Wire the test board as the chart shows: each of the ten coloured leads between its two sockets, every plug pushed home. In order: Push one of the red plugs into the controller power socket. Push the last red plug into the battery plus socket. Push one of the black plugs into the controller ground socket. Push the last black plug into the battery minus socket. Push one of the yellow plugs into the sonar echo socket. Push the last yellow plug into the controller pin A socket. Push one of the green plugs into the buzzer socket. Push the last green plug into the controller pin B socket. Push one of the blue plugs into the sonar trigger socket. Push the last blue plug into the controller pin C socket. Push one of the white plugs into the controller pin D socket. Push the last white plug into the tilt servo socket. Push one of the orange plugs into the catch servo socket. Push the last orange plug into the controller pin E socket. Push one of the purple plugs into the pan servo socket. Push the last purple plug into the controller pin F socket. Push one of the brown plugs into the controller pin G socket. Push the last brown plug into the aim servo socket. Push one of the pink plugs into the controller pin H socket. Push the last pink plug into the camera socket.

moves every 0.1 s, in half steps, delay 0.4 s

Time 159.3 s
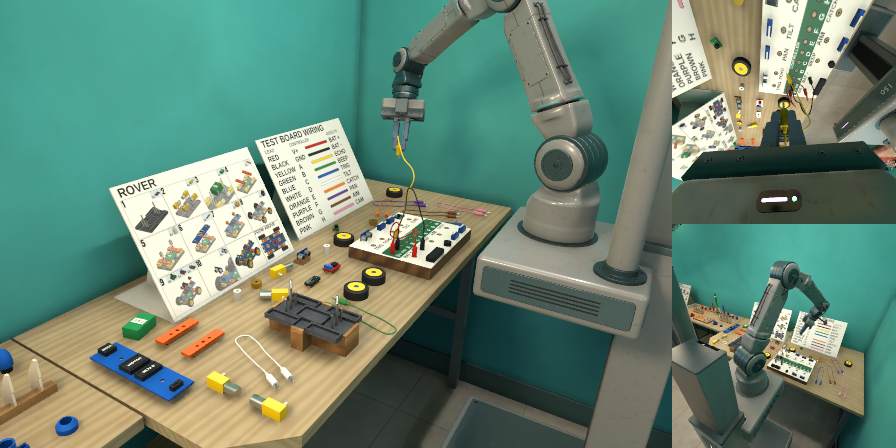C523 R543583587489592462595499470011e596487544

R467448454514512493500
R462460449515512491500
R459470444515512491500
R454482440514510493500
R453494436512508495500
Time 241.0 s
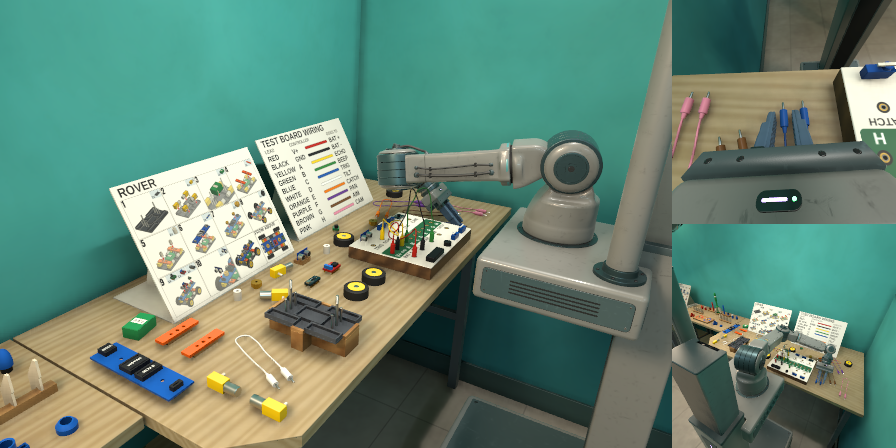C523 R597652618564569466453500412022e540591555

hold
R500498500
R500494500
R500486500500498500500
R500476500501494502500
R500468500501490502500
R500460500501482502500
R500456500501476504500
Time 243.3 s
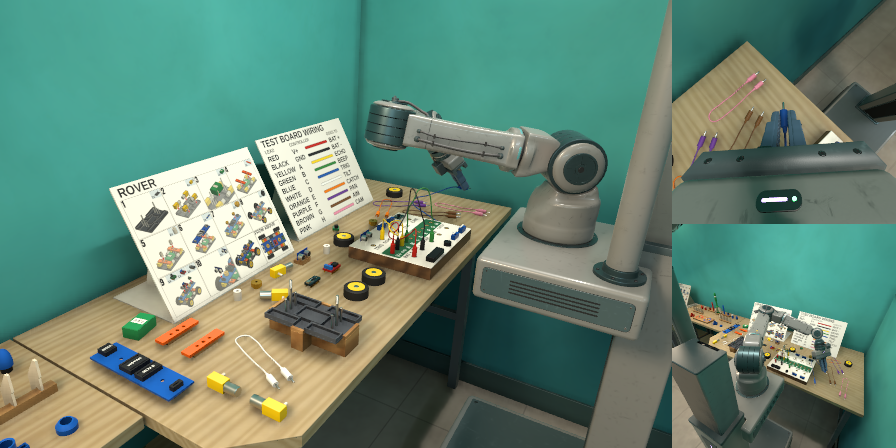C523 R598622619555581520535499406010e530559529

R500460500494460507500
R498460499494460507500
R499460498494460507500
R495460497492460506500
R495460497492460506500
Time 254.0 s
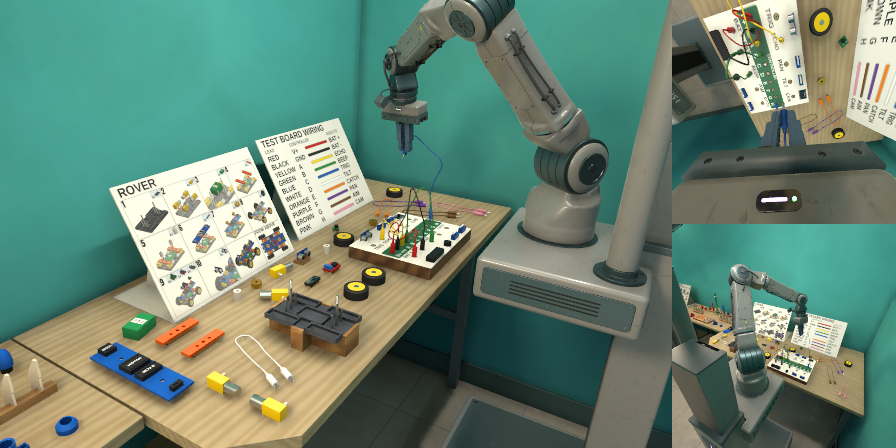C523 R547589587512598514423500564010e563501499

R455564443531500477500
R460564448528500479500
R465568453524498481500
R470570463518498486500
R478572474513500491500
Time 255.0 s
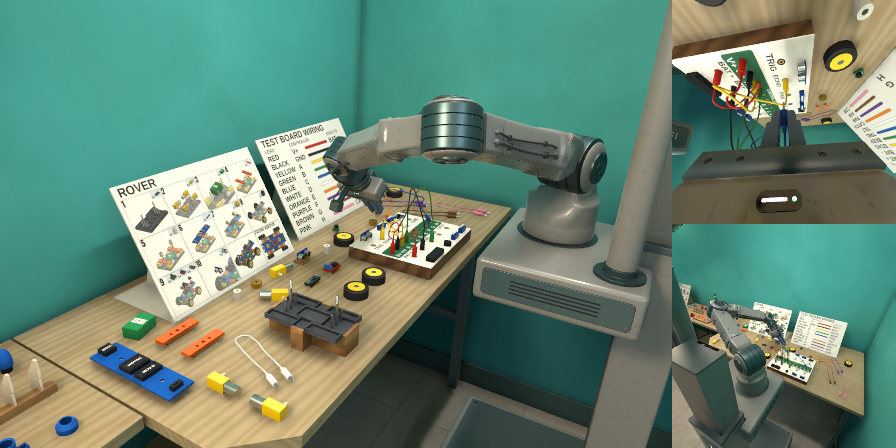C523 R528623562541574554420500560010e547549460

R500512500
hold
hold
R502500501
hold
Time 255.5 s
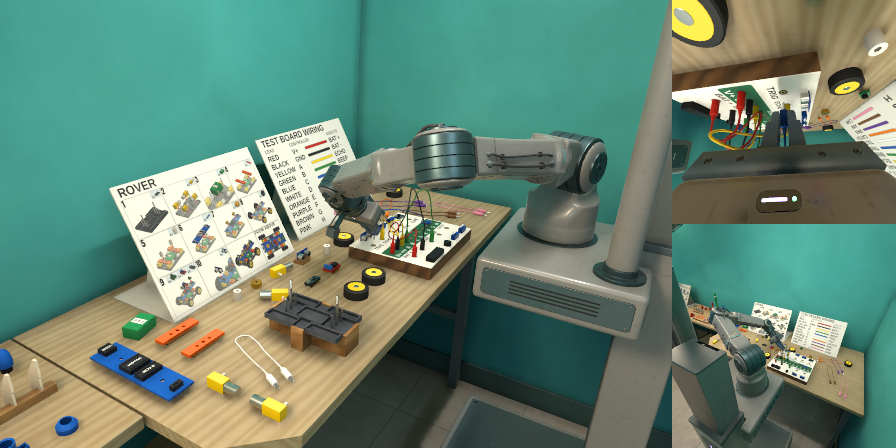C523 R528635561542572555420501560010e545559459

hold
R498504499
R498508499
R498512501
R498512501
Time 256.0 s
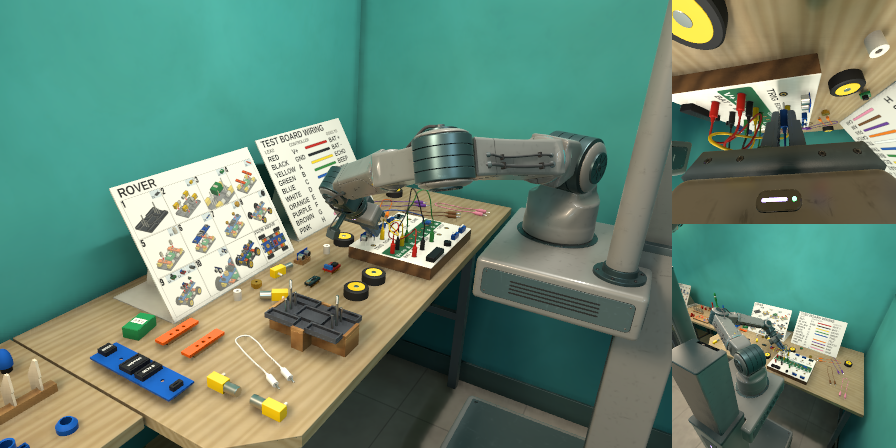C523 R528636561542572555420500560010e545559459

R500512500
R500512500
R500512500
R500510500
R500512500
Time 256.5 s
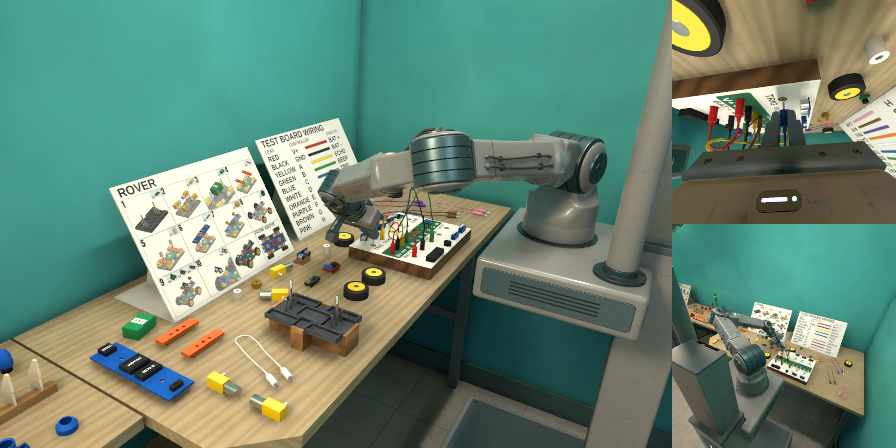C523 R527638561542572555420500560010e545560460

R499508502
hold
hold
hold
R499502502
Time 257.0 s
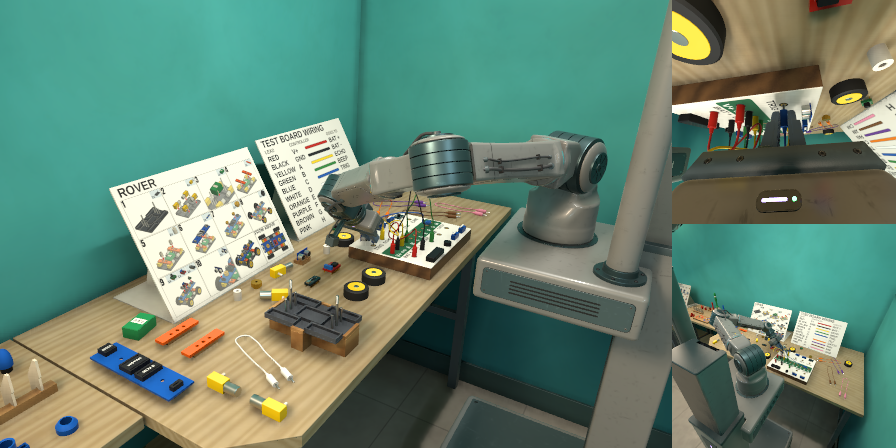C523 R527640561542572555420501560010e544562460

R499506502
R499510502
R499512502
R499514502
R499516502
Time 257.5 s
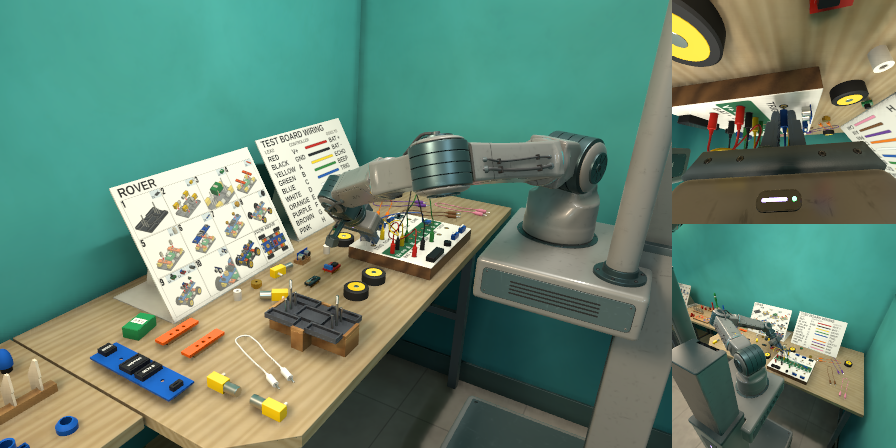C523 R527641561542572555420501560010e544562460

R499516502
hold
hold
R499504502
hold
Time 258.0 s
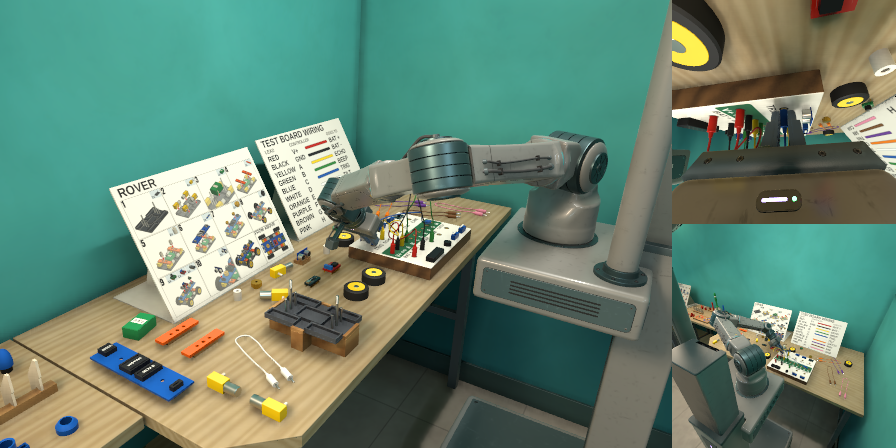C523 R527642561542572555420501560010e544563460

hold
R500500500500500500500
hold
hold
hold
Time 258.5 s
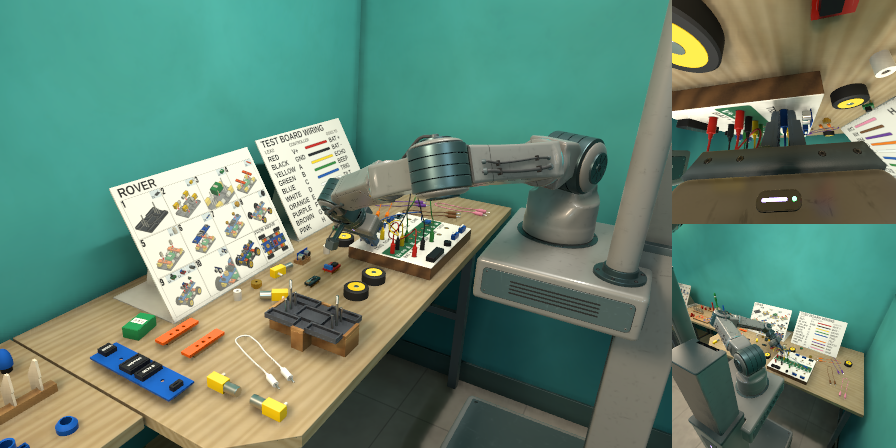C523 R527643561542572555420501560010e544563460

R499500502500500500510
R499502502500500500508
hold
hold
R501498498
R495492495
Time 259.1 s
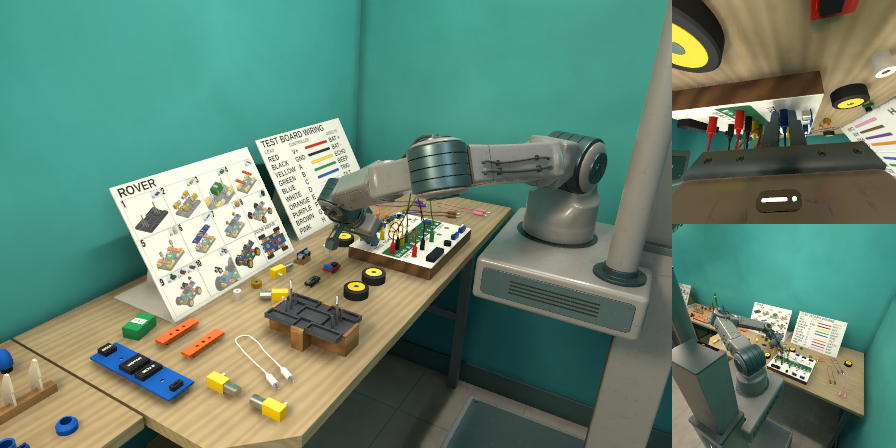C523 R527643561543572555420501560021e544563460

R491480487
R483466477
R480456474499502502503
R480452474499506504500
R488456482497514505500
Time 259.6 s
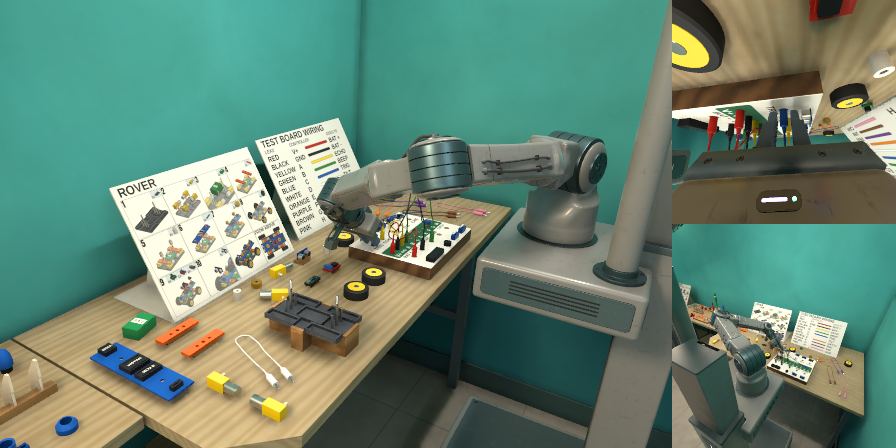C523 R526642560543572555420501560018e544563460

R500462494492522506500
R509468506490530508500
R513472512489534510500
R515472512491536512500
R517474513491538512500
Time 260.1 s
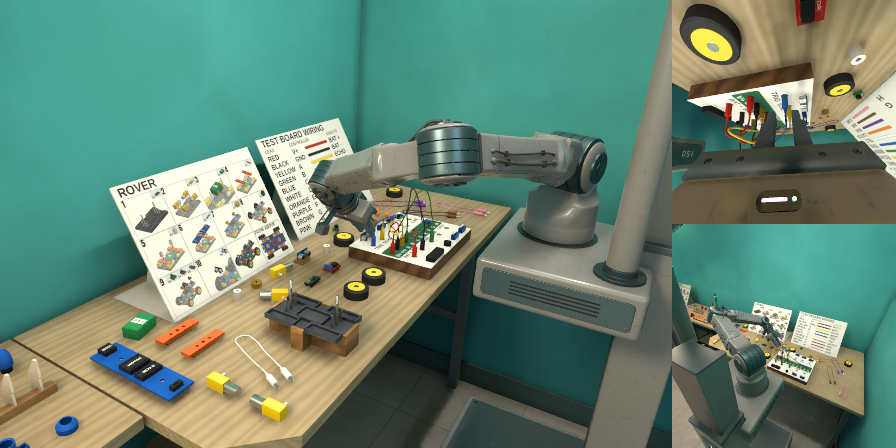C523 R523631554544574551424500565021e547557458

R517474515492538514500e487472542
R517474515492538514500e490472539
R517472515494538515500e492472537
R515472514494538515500
R515474514496538515500
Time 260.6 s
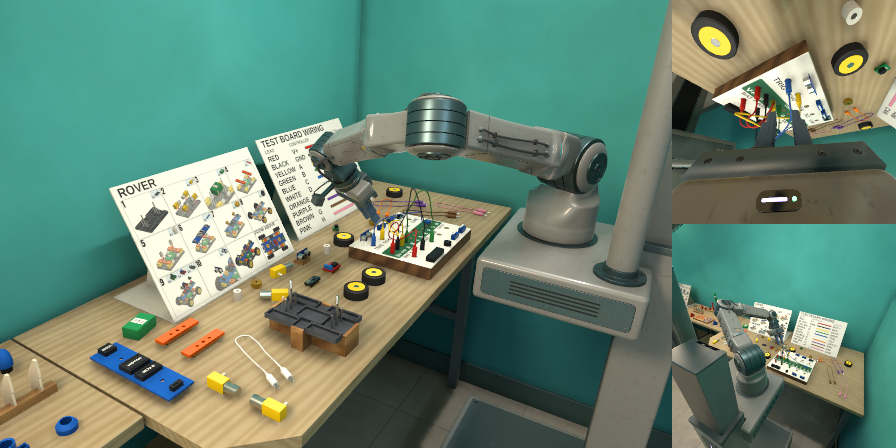C523 R526624557549582530448500585021e543548468

R517474515496538515500
R519478515498536516500
R520482518498536516500
R520488518500538516500
R523494521500538516500e497486528
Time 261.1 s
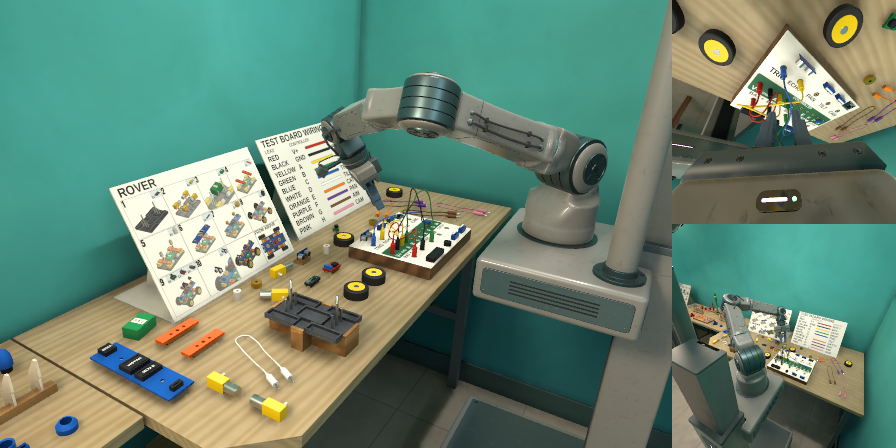C523 R530617561544590510479500598021e541540478

R525496523502538515500
R525500523502536515500
R525500523504536516500
R524500525506538516500
R525500523507538514500
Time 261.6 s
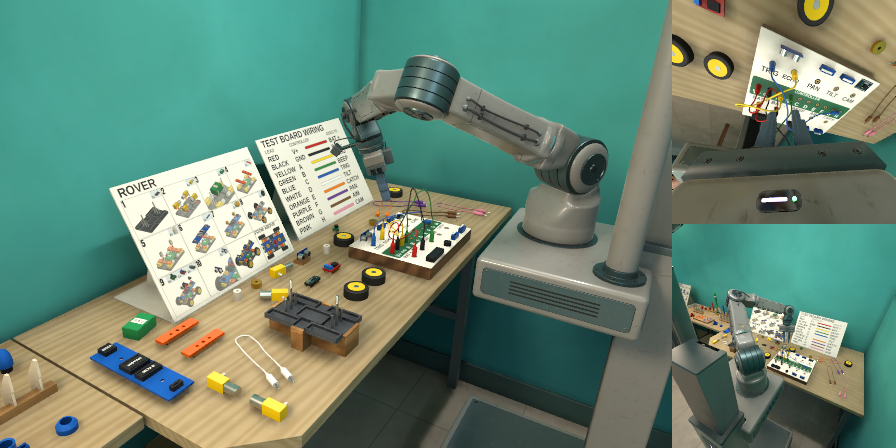C523 R535613566531595496512500599021e541534486

R525500523507536514500e498494516
R527500524509536515500e498496514
R526500526509538513500e499496512
R524500525509538513500e501496513
R524500525511536513500e500498508
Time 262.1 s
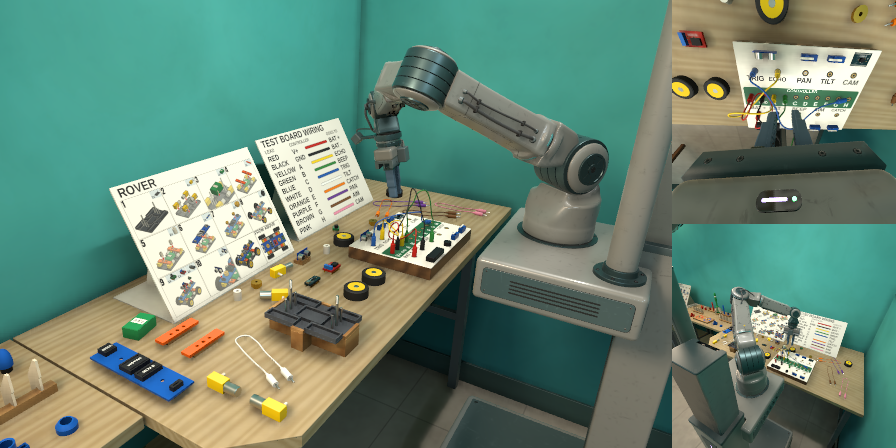C523 R542613572514599492546500589021e540530493

R525500523511536511500
R527500524512536509500
R526500526514538510500
R526500526514538510500
R525500523514536508500e493514496
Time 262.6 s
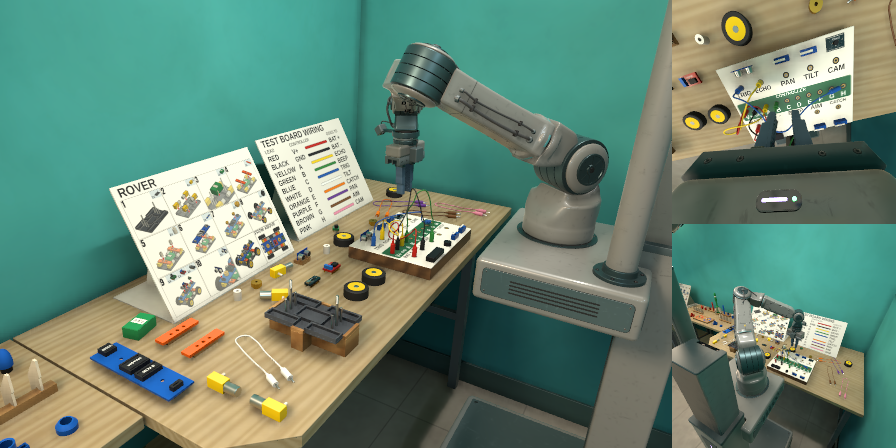C523 R548613578502600498570500571021e540530495

R524502525515536506500
R523506523515538506500
R523510521515538504500
R522516520517536505500
R518520517518536503500e487542486
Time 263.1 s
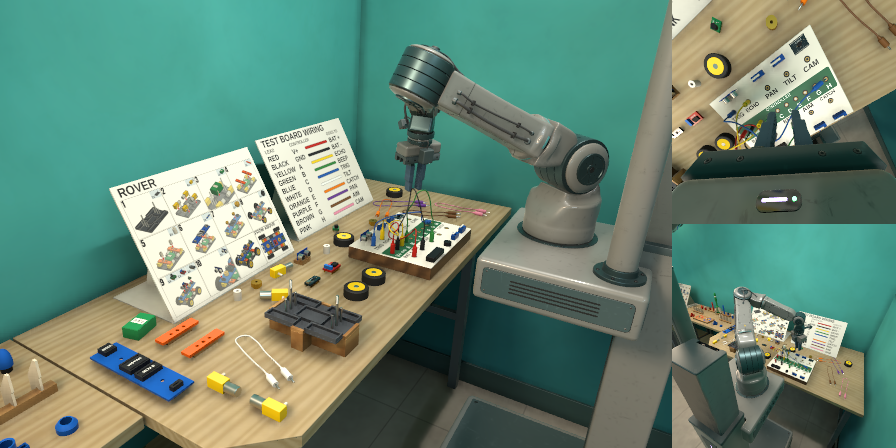C523 R555613585495599510589500545021e540530496

R518524517516538502500
R518526517516538500500
R518526517516536500500
R519526515517536498500
R518526517517538498500e488556484
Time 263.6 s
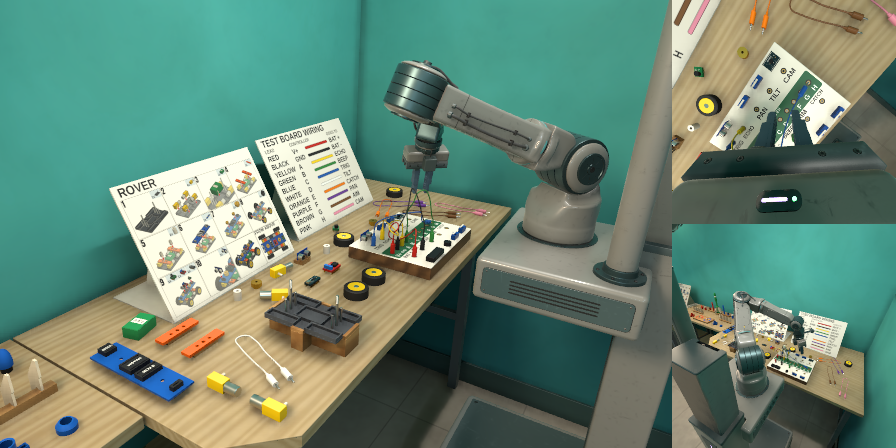C523 R560617590497597525599500513021e537537494

R518526517518538496500e488564482
R516526517516536496500e489564487
R517526515516536494500e492562490
R517530515514534493500
R515538514512528495500
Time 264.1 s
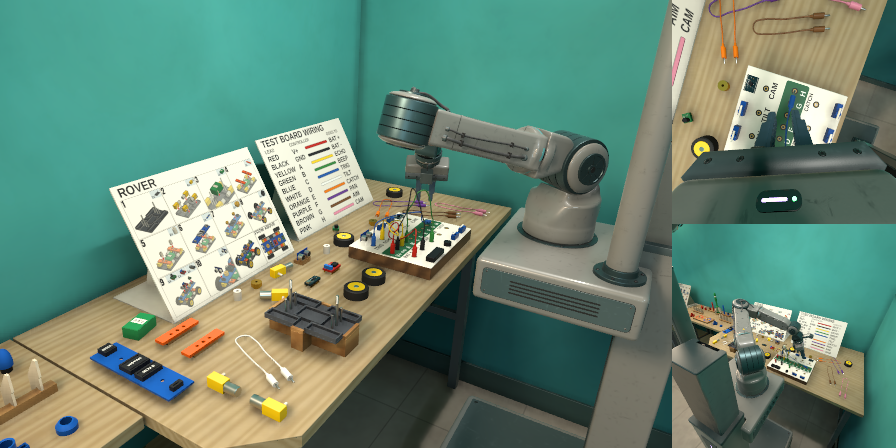C523 R564624594508592538598500480021e534549490

R513542514507520496500
R510542511505510497500
R505536505502504499500
R503524503e498520506
R502514501e499516502
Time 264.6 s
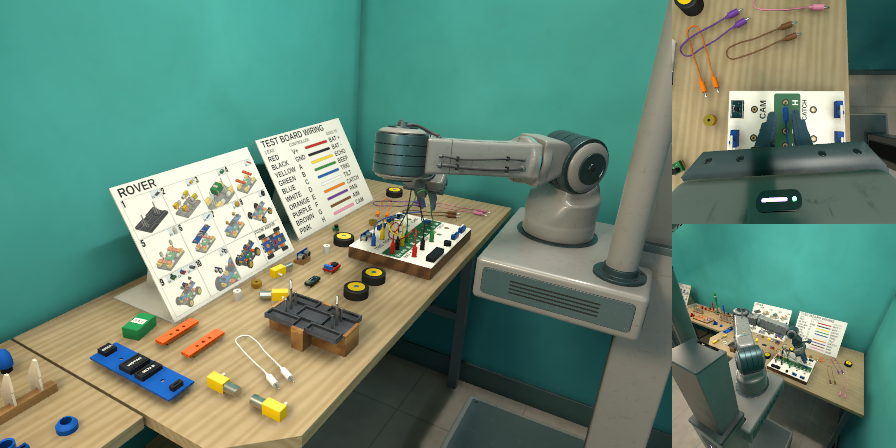C523 R568632598524587544588500453021e531564488

hold
R500502500
hold
hold
Re500480508
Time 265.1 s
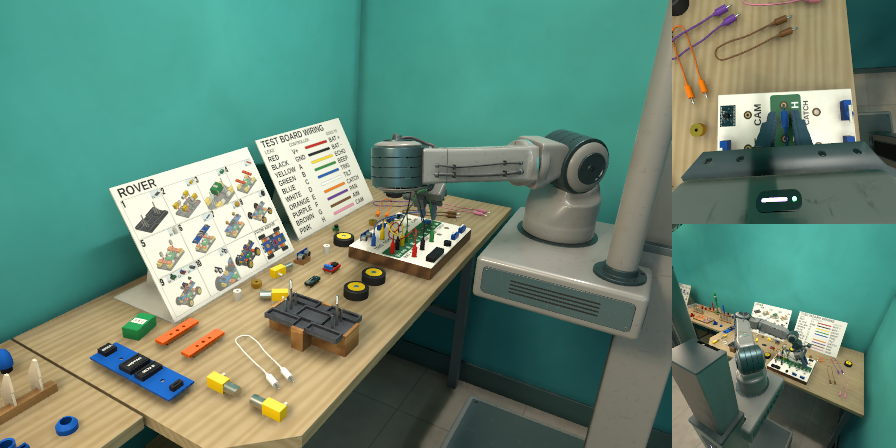C523 R570639599526586544587500450021e531571490

Re501434521
Re504396532
R500500500e510386540
Re517386546
R501500498e524392552
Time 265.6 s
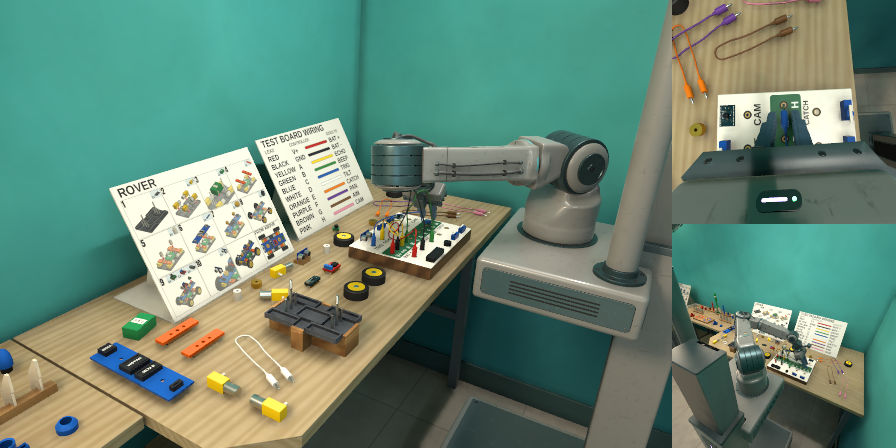C523 R569639599526586544587500450021e531570490

Re527402555
Re529416555
R500500500e529430553
Re527444546
Re525456540
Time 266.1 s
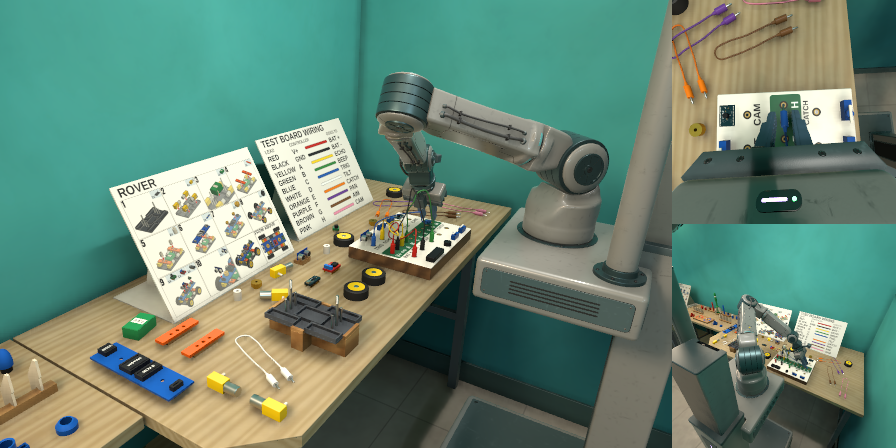C523 R570639599526586544587500450021e534543501

R500500500e522464535
Re519472530
Re516478525
Re513482520
hold
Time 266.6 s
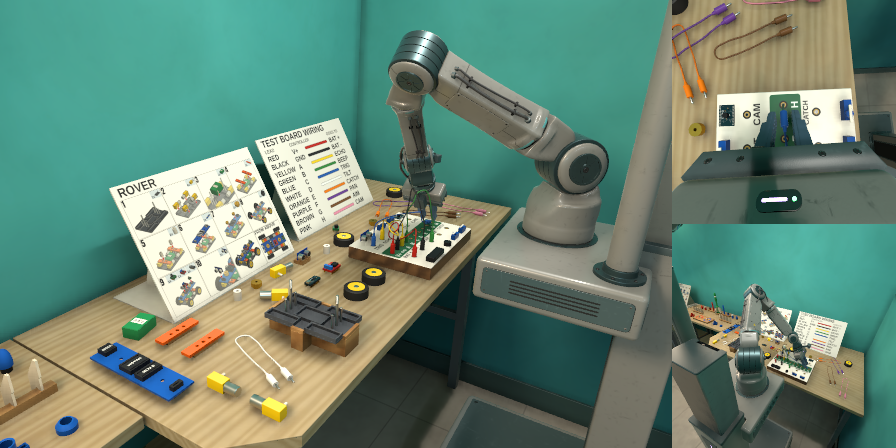C523 R569639599526586545587500450021e540526513

hold
hold
R500502500
R498506499498498501500
R499510498
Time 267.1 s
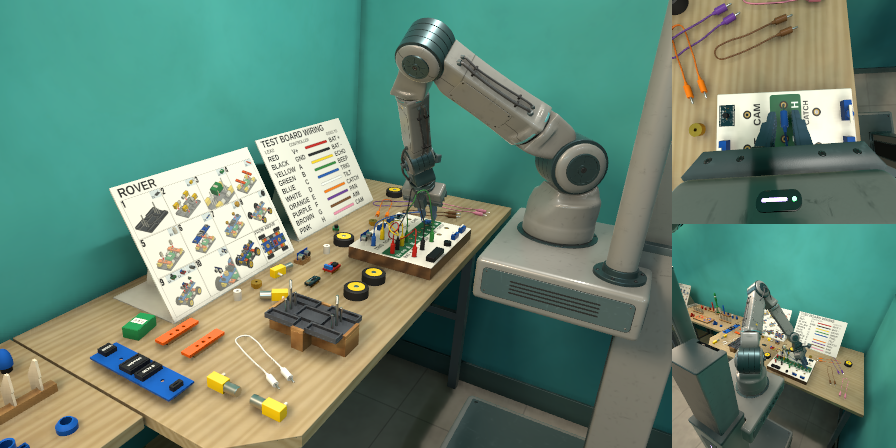C523 R569639599526586545586500450021e544520519

R499510498498498501500
R500510500
R500510500
R500512500
R500512500
R500512500
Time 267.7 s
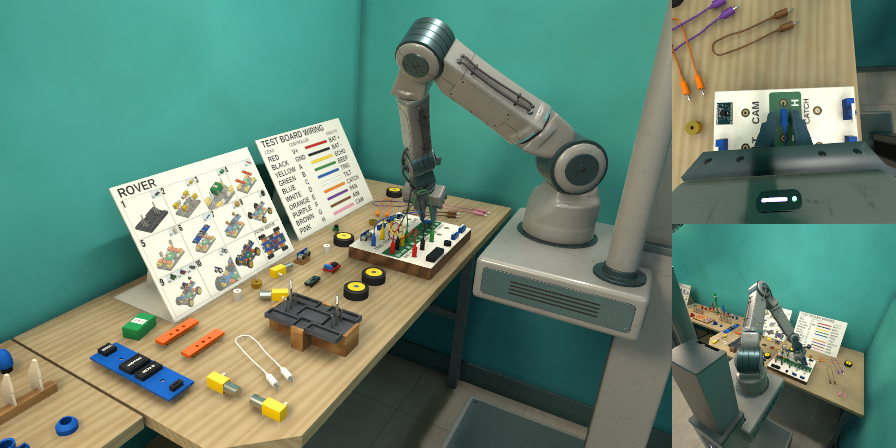C523 R569641599525586544587500451021e545520521

R500512500
R500512500
R500500500
hold
hold
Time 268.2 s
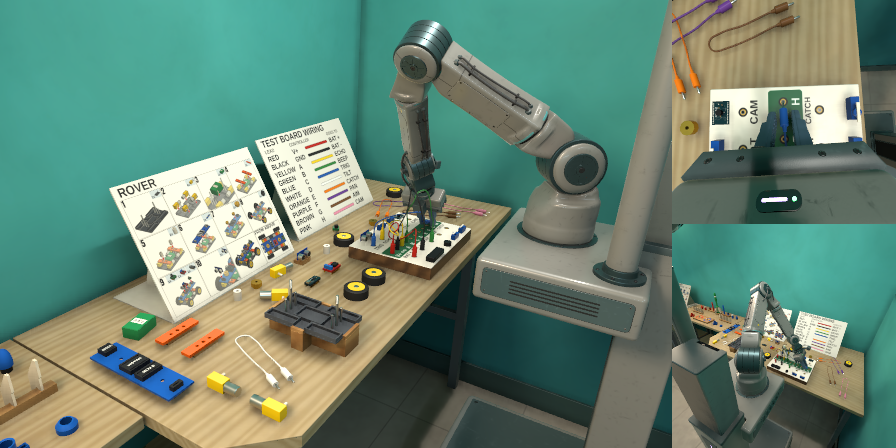C523 R569644599525587544587500451021e544521523

R502500501
hold
hold
R500500500500500500479
hold
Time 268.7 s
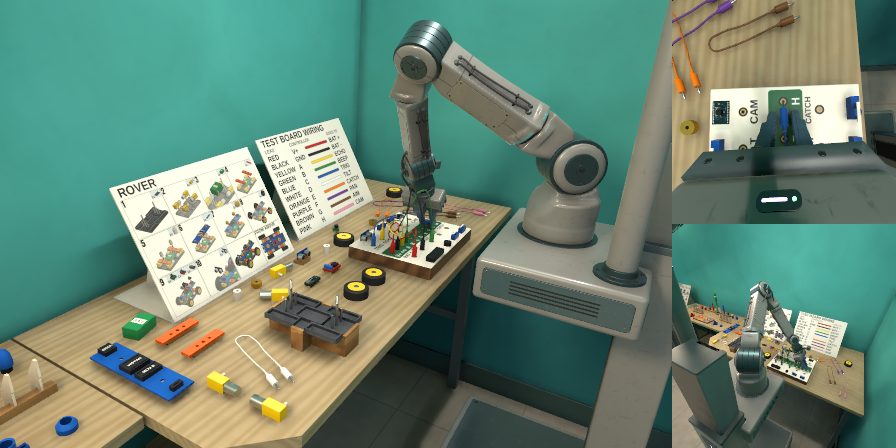C523 R569644599525587544587500451021e544521523

hold
hold
hold
hold
hold
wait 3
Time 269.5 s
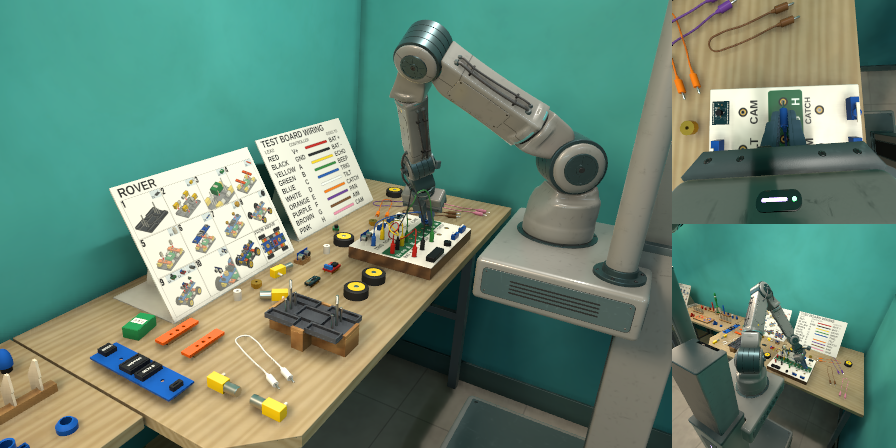C523 R569644599525587544587500451011e544521523

R500494500
R500484500498498499500
R499472498495498503500
R497456495488496505500
R496442493481494509500
R493436488474490514500e575418520
R491436485469488517500e585420524
R490436485465486516500e577434520
R490436485463486515500e566450515
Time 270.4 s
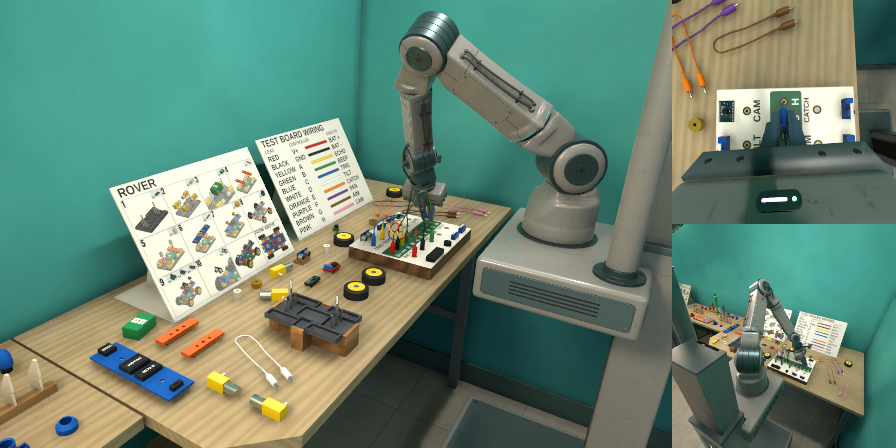C523 R569638598522588541588500452011e548516522

R490436485463486515500e557460517
R490436485463486513500e555466521
R488438484463486513500e548472523
R485444479463488513500
R481456470462488511500
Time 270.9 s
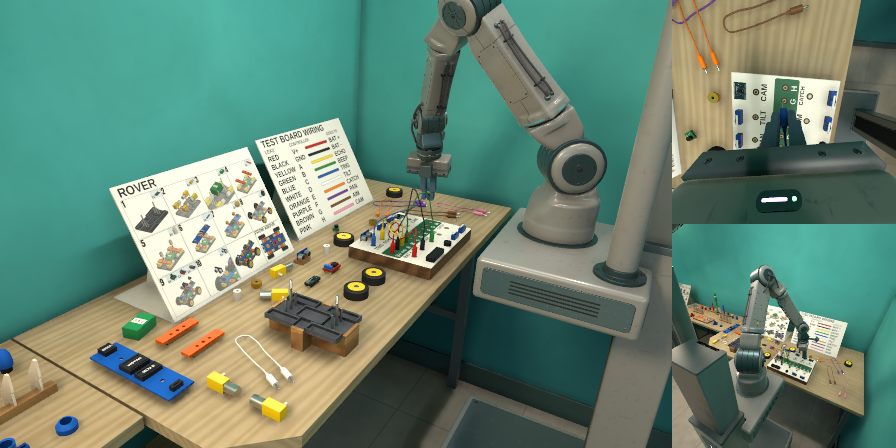C523 R567622595508598517593499462011e567498527

R477472463463486509500
R472492455463486509500
R471510455463486509500
R474526458461486508500
R477540463461488506500
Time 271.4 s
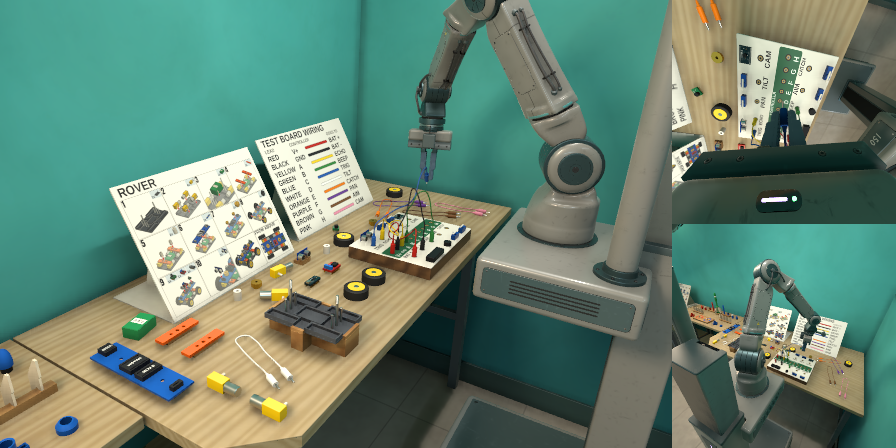C523 R564607590496599486596500474011e577492532

R482552468461488506500
R484558473464488505500
R487562478466488503500
R490566483473490501500
R495568488483494502500
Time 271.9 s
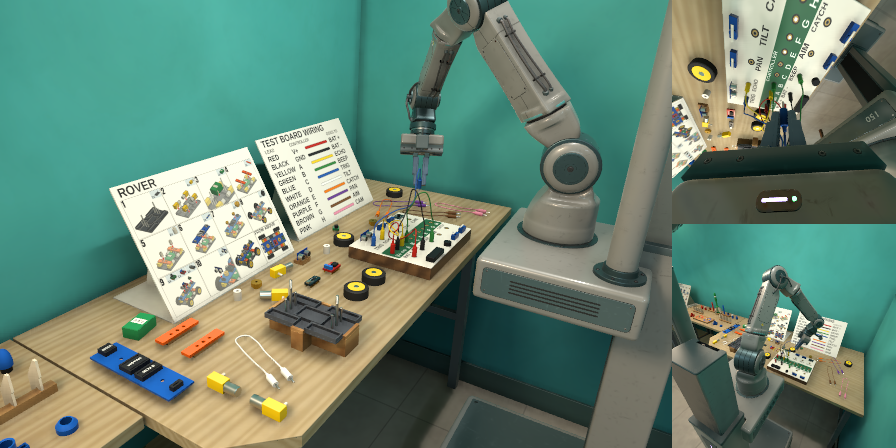C523 R557610579494588453599500486011e571499542

R498564493491498502500
R499554496
R501542498500500500500
R500526500
R499514502
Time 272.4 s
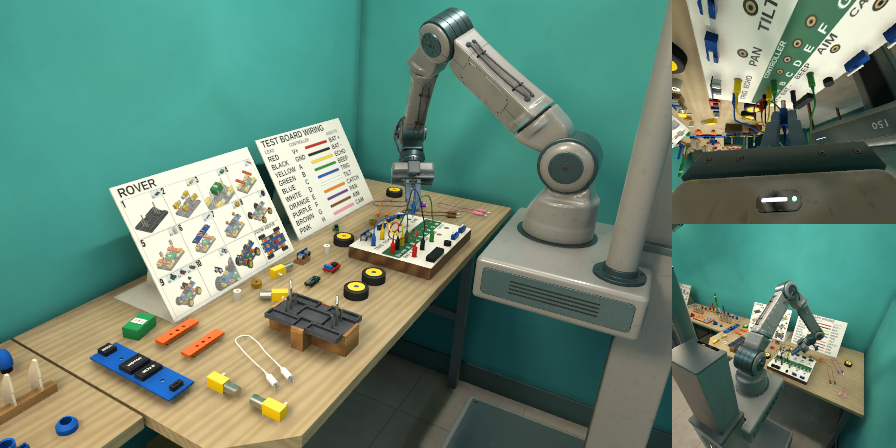C523 R554628574498572431600500496011e560519559

hold
hold
hold
R500500500
R500506500
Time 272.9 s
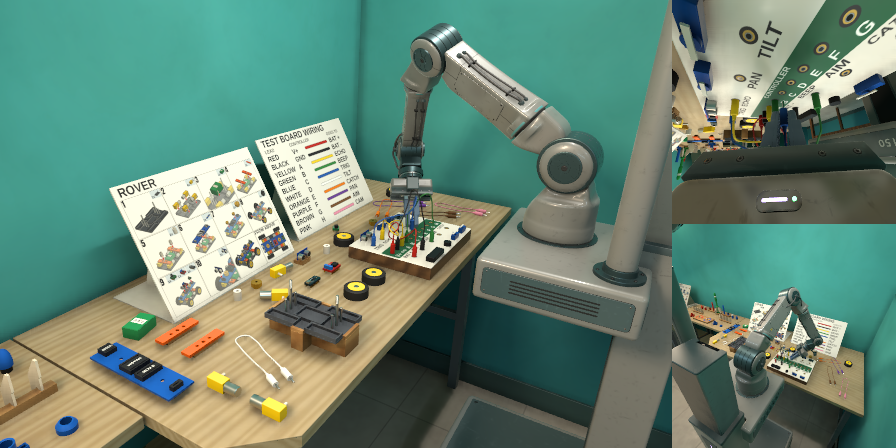C523 R554636573497572431600500496011e558523561

R500510500
R500512500
R499512502
R500512500
R500512500
R500512500
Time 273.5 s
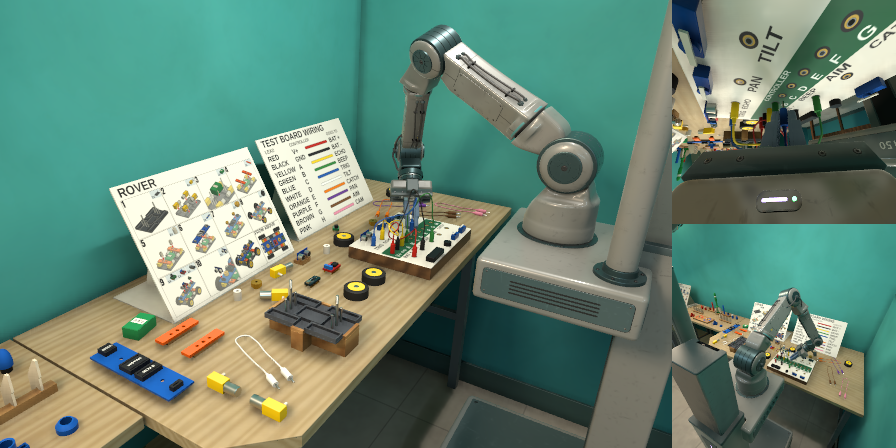C523 R554637573497572431600500496011e558524561

R501512498
R501510498
R501508498
hold
hold
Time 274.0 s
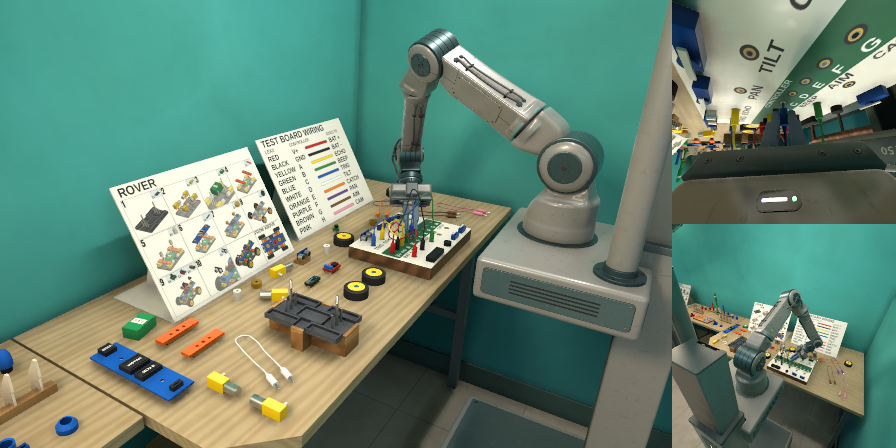C523 R553639574497572431600500496011e557526563

R501506498
R501510498
R501514498
R501518498
R501520498
R501524498
R501526498
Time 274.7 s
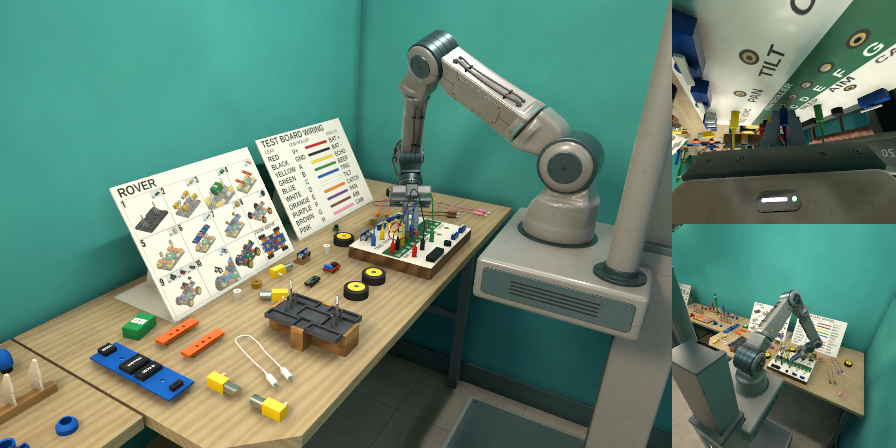C523 R553640574497572430600500496011e557527563

hold
R501520498
R501516498
hold
R501514498
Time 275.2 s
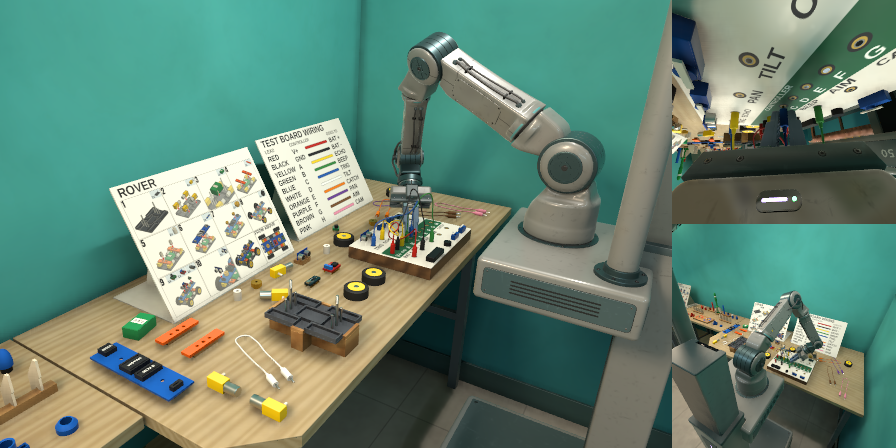C523 R554641574497571429600500496011e557528564

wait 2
R501514498504500499500
R501512498507500498500
R501512498509500498500
R501510498511500499500
R501510498511500499500
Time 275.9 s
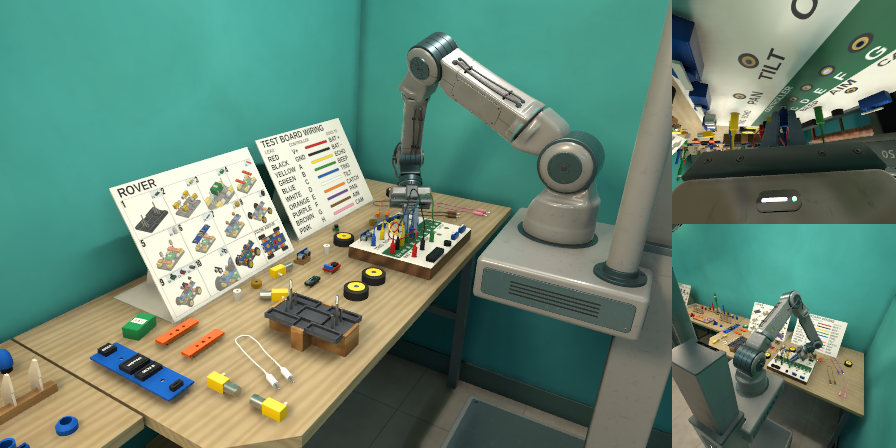C523 R553641573497572430600500496011e557528564

R501508498511500499500
R500508500509500498500
R500508500
hold
R500508500
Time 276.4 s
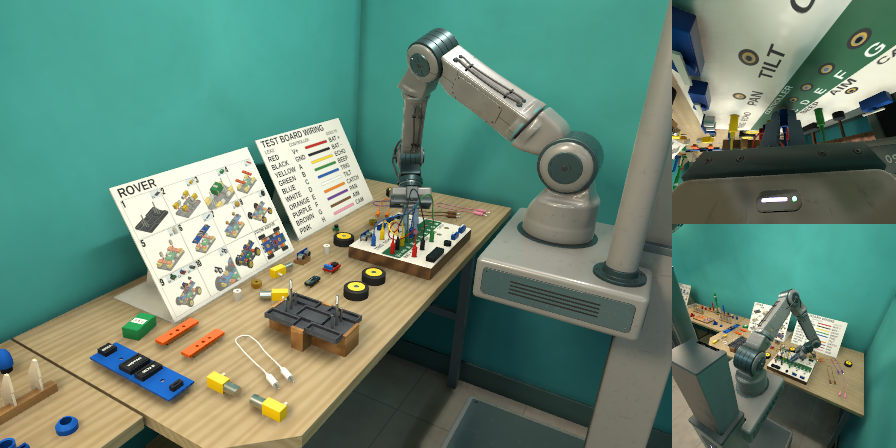C523 R553642573498577436600500496011e556525560

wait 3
R500510500
R500512500
hold
R500514500
hold
R500512500
R500508500
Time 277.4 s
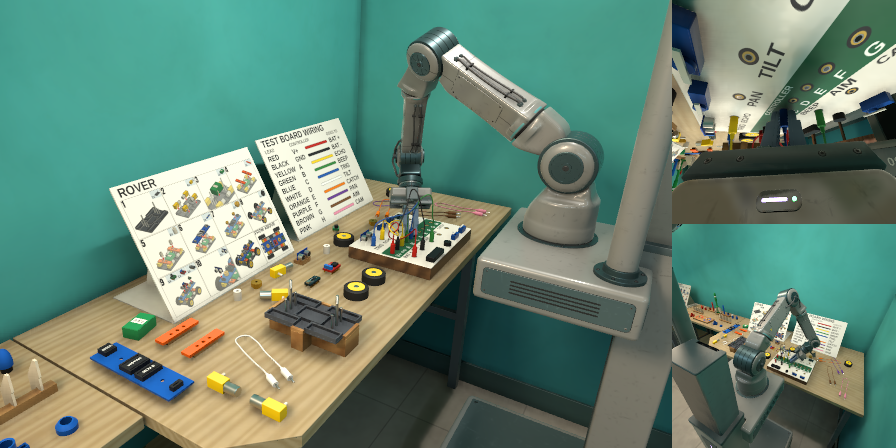C523 R553642573498577436600500496011e556525560

R500506500
hold
hold
R500500500500500500500
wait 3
R500502500500500500510
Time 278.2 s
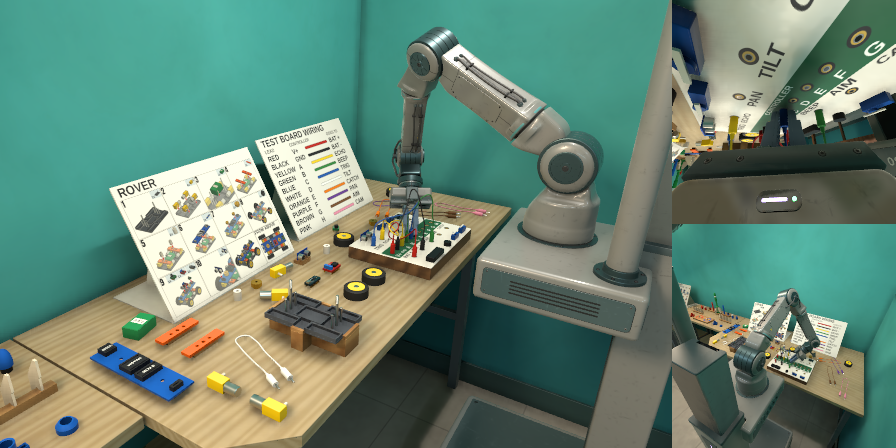C523 R553642573498577437600500496011e556525560

R500502500500500500507
R500504500502500501500
hold
R501498502
R500490508
R500480515
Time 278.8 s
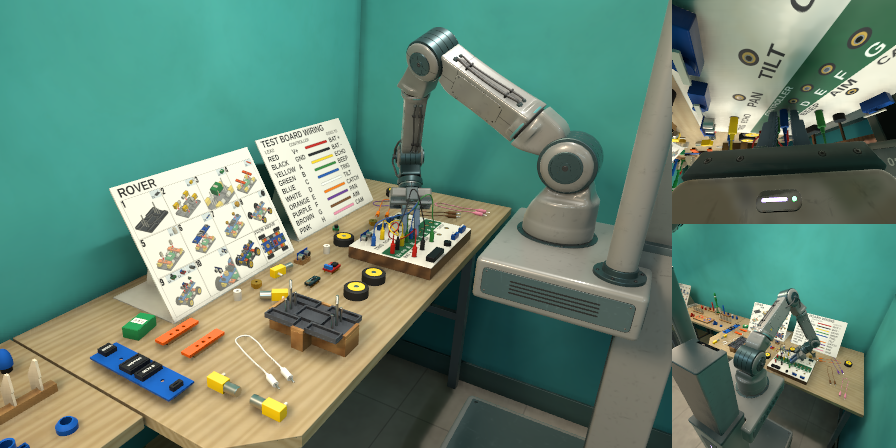C523 R553643573498577437600500496018e556525560

R500466525
R501454529500498500503
R499444527502494501500
R496440515504488499500
R490438497508478500500
